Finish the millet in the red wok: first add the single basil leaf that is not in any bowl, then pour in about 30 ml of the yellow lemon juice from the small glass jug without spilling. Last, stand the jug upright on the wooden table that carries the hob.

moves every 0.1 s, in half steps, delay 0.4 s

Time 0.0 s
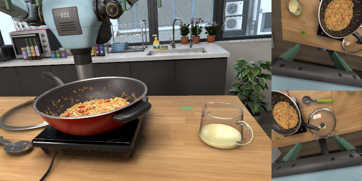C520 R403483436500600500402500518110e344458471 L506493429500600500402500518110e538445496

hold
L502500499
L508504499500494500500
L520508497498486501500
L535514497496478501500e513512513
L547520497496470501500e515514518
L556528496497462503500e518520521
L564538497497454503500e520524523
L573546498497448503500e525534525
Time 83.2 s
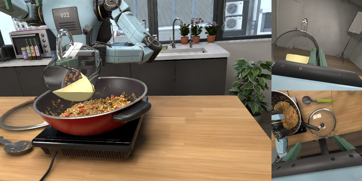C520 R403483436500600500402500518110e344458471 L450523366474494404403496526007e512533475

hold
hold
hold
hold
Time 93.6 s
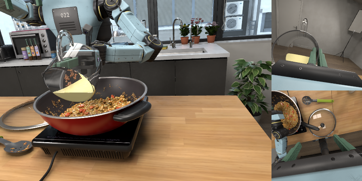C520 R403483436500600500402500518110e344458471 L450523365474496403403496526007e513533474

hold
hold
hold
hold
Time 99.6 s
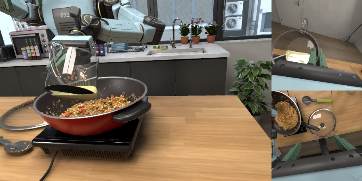C520 R403483436500600500402500518110e344458471 L449525362476539411403493523007e515512463

L507500502521502495500
L509498503521500495500
L510498505521498495500
L514496504520498495500
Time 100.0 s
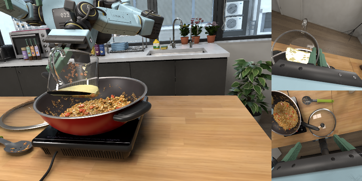C520 R403483436500600500402500518110e344458471 L449525362477554419403492522007e513507459

L521494506517500494500
L527494506517498494500
L532494506518496496500
L536492507516496497500
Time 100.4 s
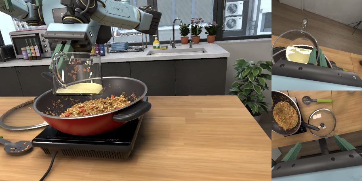C520 R403483436500600500402500518110e344458471 L451526362479568430403491521007e511502456

L542492507514494497500
L548492505512494498500
L551494506512492498500
L554494505509490497500
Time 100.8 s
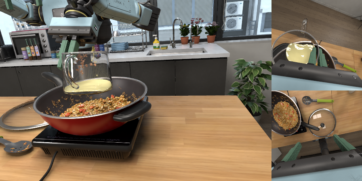C520 R403483436500600500402500518110e344458471 L457525364482578440402491518007e510499455

L556494504508490497500
L560496503504490499500e523490511
L561496505502490499500e525490513
L563498504502488499500e527490516
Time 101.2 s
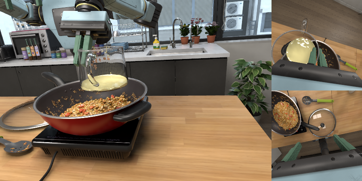C520 R403483436500600500402500518110e344458471 L467524365486584447401491512007e512496456

L565498504501488497500e525494517
L564500502499486498500
L564504502499486498500
L564506502500488500500
